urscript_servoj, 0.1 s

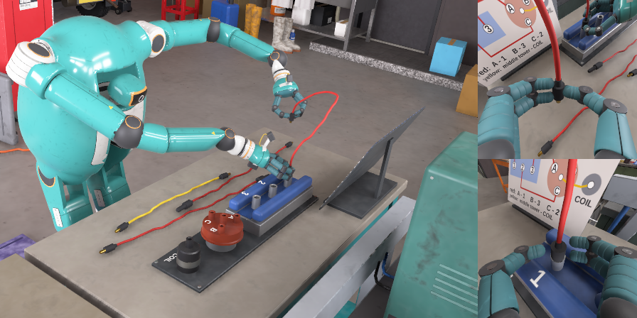R joints 74 0 -67 51 7 -30 146, 622 243 107, 72 56 -40, 64 -76 10, 33, tips 0 -26 131, 12 24 131, -12 25 131. L joints 4 89 -5 92 126 -42 27, 482 475 175, 63 -44 -64, -67 -73 -16, 11, tips 0 16 130, 12 -13 130, -12 -12 131. Torso joints 485. Base. Camera 1305 -1166 922, -47 76 -45, 82 57 10
servoj([1.2999, -0.0067, -1.1676, 0.8958, 0.1271, -0.5220, 2.5415]) # right
rq_move(188) # right
set_thumb([0.000, -0.026, 0.131]) # right
set_index([0.012, 0.024, 0.131]) # right
set_middle([-0.012, 0.025, 0.131]) # right
servoj([0.0613, 1.5561, -0.0827, 1.6055, 2.1998, -0.7345, 0.4716]) # left
rq_move(232) # left
set_thumb([0.000, 0.016, 0.130]) # left
set_index([0.012, -0.013, 0.130]) # left
set_middle([-0.012, -0.012, 0.131]) # left
set_torso([0.485])
set_base([0.000, 0.000, 0.0000])

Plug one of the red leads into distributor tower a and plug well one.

servoj([1.2994, -0.0019, -1.1667, 0.9067, 0.1313, -0.5301, 2.5389]) # right
rq_move(190) # right
set_thumb([0.000, -0.025, 0.129]) # right
set_middle([-0.012, 0.024, 0.131]) # right
servoj([0.0628, 1.5554, -0.0846, 1.6050, 2.1990, -0.7354, 0.4719]) # left
rq_move(255) # left
set_thumb([0.000, 0.007, 0.126]) # left
set_index([0.012, -0.005, 0.125]) # left
set_middle([-0.012, -0.002, 0.124]) # left
set_base([0.000, 0.000, -0.0001])
